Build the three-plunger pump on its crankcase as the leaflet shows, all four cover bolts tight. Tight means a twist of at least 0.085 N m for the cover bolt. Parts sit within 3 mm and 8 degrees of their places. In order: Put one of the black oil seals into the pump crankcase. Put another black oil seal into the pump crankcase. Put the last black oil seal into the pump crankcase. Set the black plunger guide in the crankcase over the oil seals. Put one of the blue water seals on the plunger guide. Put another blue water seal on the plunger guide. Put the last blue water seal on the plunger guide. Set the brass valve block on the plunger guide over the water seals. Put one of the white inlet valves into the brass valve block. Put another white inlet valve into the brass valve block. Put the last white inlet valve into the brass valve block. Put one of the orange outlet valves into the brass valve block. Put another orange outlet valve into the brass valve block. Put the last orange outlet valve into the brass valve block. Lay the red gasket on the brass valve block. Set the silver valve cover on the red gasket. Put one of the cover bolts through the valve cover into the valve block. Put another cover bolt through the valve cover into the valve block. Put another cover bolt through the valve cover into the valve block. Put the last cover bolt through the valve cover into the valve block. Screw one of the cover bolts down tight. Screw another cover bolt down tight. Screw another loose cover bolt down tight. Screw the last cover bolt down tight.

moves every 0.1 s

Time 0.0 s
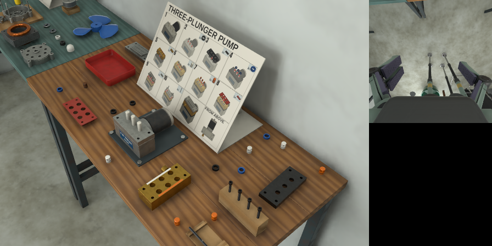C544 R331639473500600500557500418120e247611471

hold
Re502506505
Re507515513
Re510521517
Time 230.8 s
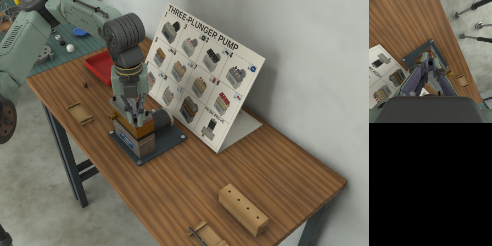C544 R466670429500600500400500491008e403624492

hold
R500500499500508500500
R499500499500516500500
R499500499500517500500e502507502
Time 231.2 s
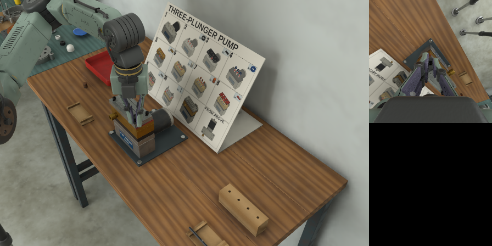C544 R466670429500600501400500502008e404626492

R499501498499514500500
R499501498499509500500
hold
hold
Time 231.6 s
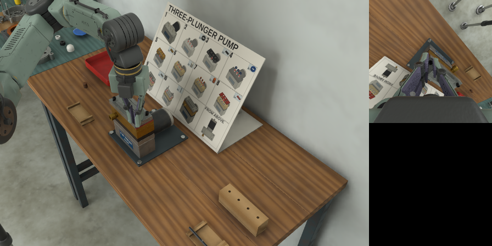C544 R466670430500600500401500516008e404628492

R499500498499508500500e497497500
R499500498499516500500e494489498
R499500498500517500500
R499500497500514500500
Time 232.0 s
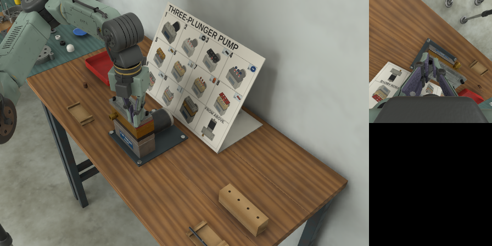C544 R466670430500600501405500532008e403625492

R499500497499509500500
hold
hold
R499500497499500500514
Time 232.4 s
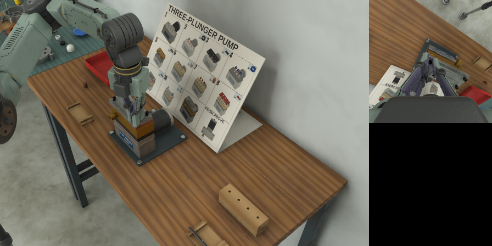C544 R466670430501600501408500539007e403627492

R499500497499500500508
hold
hold
R499500500499497501500
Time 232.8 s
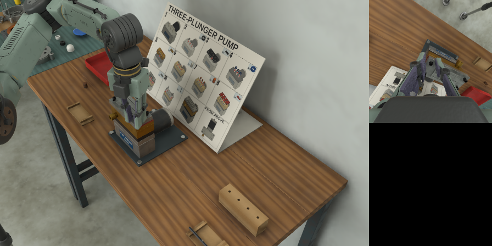C544 R465670429501600500408500539021e403627492

R501500500499482500500e496489497
R502500499500466500500
R502500499500458500500e491476494
R502500500500457500500
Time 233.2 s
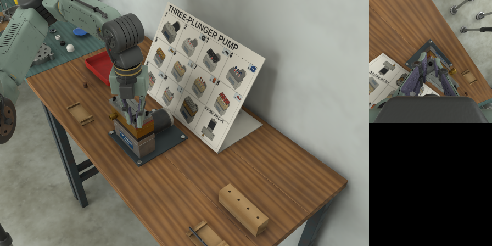C544 R466670429500600500400500499015e401620491

R502499501500456500500e499494498
R502499501500459500484
R502500501500474500500
hold
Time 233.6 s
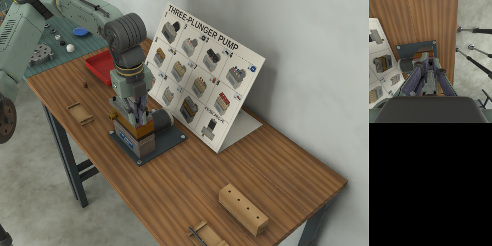C544 R467670429500600500416500447009e400616489

R500500500
hold
hold
R500500500500501500500
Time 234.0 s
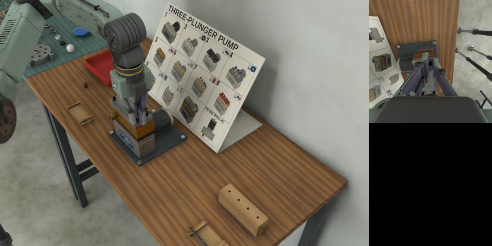C544 R467670429500600500416500446008e400616490

R500500500500508500500
R499500500500514500500
R499500500500516500500
R500500500500514500500
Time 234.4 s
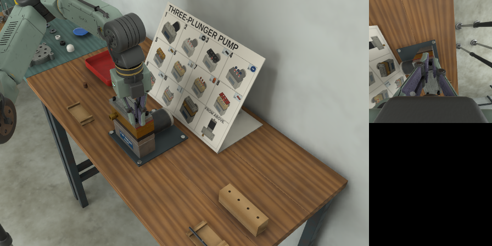C544 R467670429500600500408500461008e401619490

R500500500500509500500
hold
hold
R500500499500508500500e500502501
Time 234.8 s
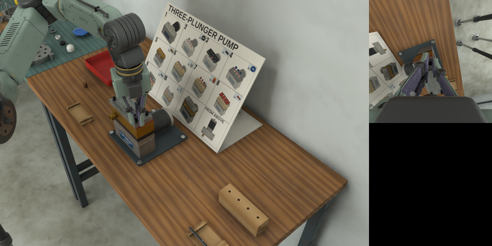C544 R466670429500600500405500468008e402621491

R499500499500516500500
R499500499500517500500
R499500499499515500500
R500500499499509500500
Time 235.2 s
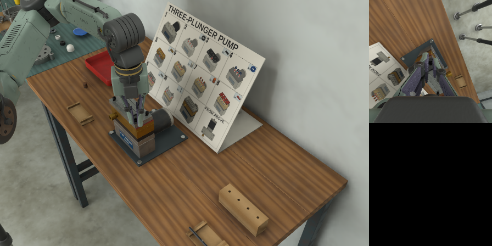C544 R466670429500600500401500488008e403624492

hold
hold
R500500499500501500514
R500500499500501500508
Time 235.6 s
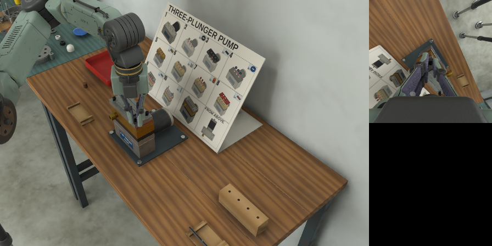C544 R466670429500600500400500491010e403624492

hold
hold
R500498500
R499489501e497492498
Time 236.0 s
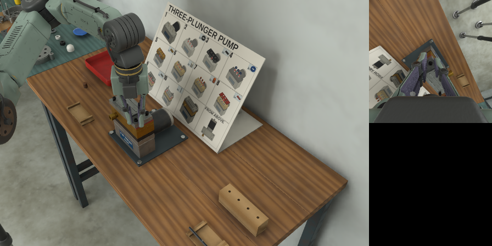C544 R466669429500600500400500492016e403624492

R497480503500497500500
R491482511500484500505
R486489518500471500500e469487501
R483495523500464500500e461486501
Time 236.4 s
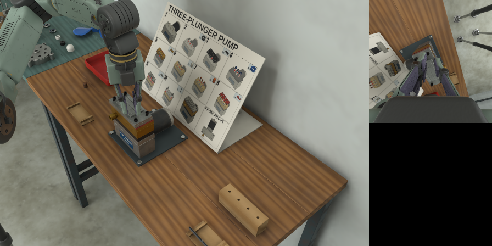C544 R463662434500600500405500469021e395619491

R481498523500463500497e460488499
R482501523500463500500e461490498
R482502522500464500500e463491496
R482503522500465501500e466494496
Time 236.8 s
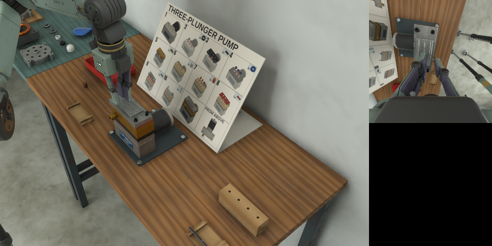C544 R455662443501600500436500424018e378614490

R484503520500470501500e475508501
R488503517500482500500e483515504
R490503513500493500500
R492503509
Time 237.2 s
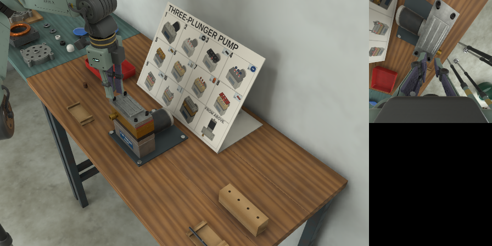C544 R449664451501600500461500408018e369618491

R495504506
R498503503
hold
hold
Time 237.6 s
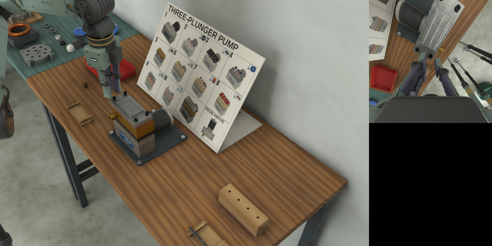C544 R447665452500600500460500408018e367620491

R500504500
R500508500
R500509500
R500508500
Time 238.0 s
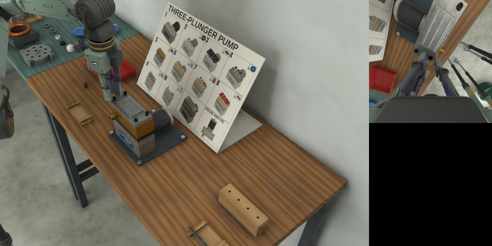C544 R447668452500600500460500408018e367621491

R500507500
R499505500500500500496
R493503499
R488501498
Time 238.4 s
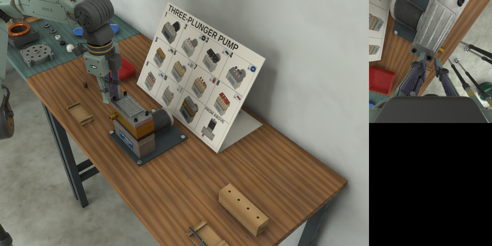C544 R445670452500600500460500408018e366622492

R495500497500500500506
R506500494e509494500
R512499492
R512499493
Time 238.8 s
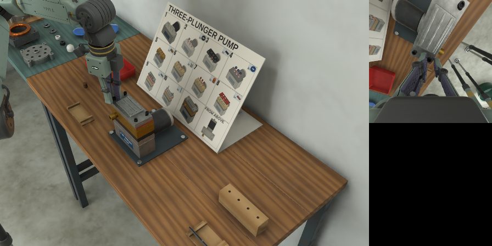C544 R448670451500600501461501408015e368621492

R510500500
R507500507499500499514
R500500509
R492500509
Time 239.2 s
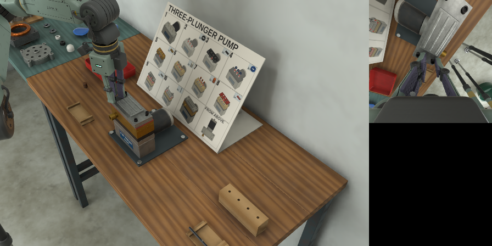C544 R449670453500600500460500408022e369622492

R488500507500500500494
R488500504
R490500496e491498497
R494500490
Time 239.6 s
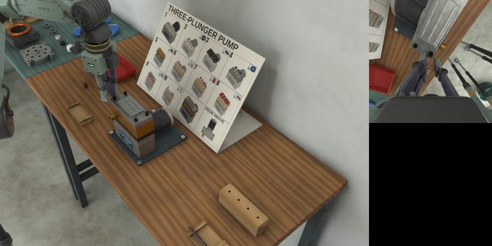C544 R444670453500600500461500408014e363623491

R502500490
R509500491
R513500490
R513500492
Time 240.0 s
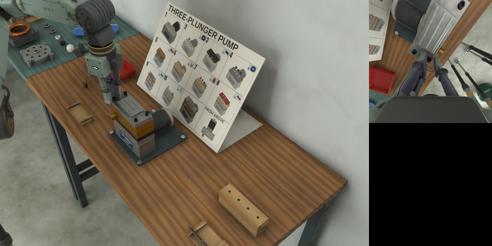C544 R448670451500600501461501408015e367621492

R511500500
R507500507
R501500509
R492500509e485503499
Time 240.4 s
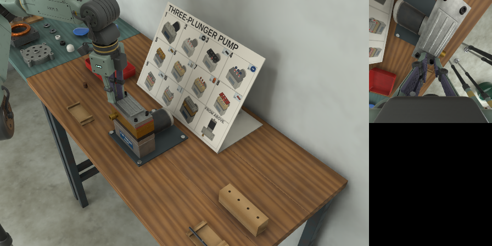C544 R449670453500600499460499408015e369622492

R488500509
R488500507
R491500499
R494500490
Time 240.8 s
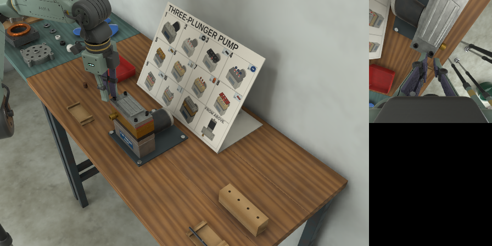C544 R444670454500600500461500408014e363623491

R502500489
R509500491
R513500491
R513500493
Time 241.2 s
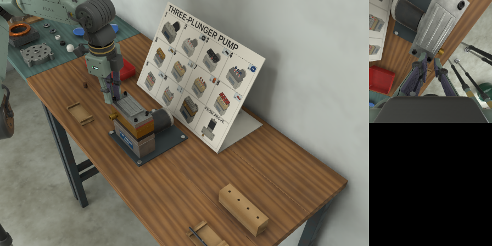C544 R448670451500600501461501408015e367621492

R510500500
R507500508
R501500510e493502500
R492500509
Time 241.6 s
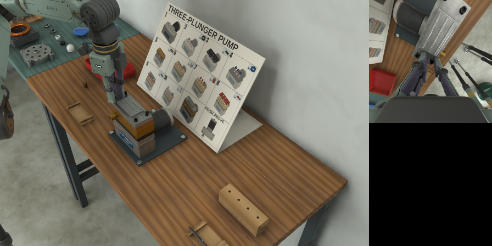C544 R449670453500600499460499408015e369621492

R488500509
R489500507
R491500499
R494500490
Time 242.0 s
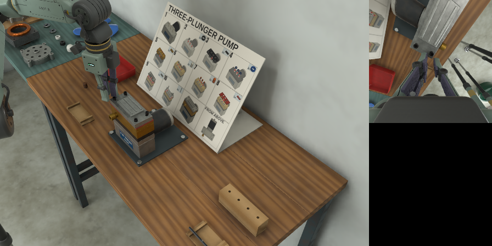C544 R444670454500600500461500408014e363623491

R502500489
R509500491
R513500491
R513500493
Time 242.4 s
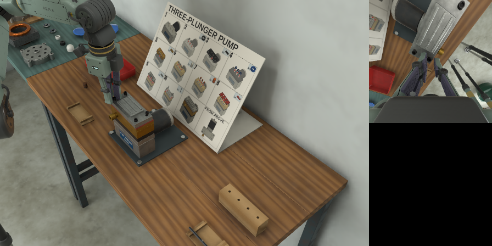C544 R448670451500600501461501408015e367621492

R510500500e508498500
R507500508e500501500
R501500510
R492500509
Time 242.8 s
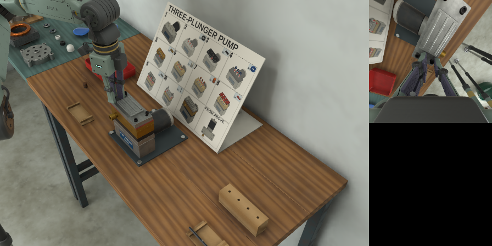C544 R449670453500600499460499408015e369621492

R488500509
R489499507
R491500499
R494500490
